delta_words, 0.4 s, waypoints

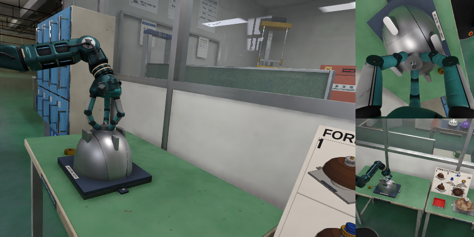R -217 173 694, 1 100 -1, -94 1 34, 31, tips 0 -25 151, 19 11 151, -21 12 152. Base. Camera 334, 2 18 98, 99 -11 0

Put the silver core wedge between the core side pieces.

R up 7 tipaway 0 open 5t500497500i503502500m498502500 B500500500
